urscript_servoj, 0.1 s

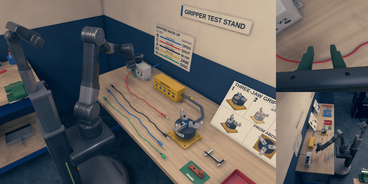R joints -32 31 85 -11 57 62, 548 186 968, 19 -8 -98, -41 -91 0, 35. Torso joints 405. Base. Camera -210 -913 1764, 47 66 -59, 81 -59 -2
servoj([-0.5595, 0.5404, 1.4894, -0.2004, 1.0019, 1.0845])
rq_move(174)
set_torso([0.405])
set_base([0.000, 0.000, 0.0000])

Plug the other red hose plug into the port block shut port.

servoj([-0.4934, 0.4972, 1.5550, -0.2113, 0.9947, 1.1661])
rq_move(166)
set_base([0.000, 0.000, -0.0003])
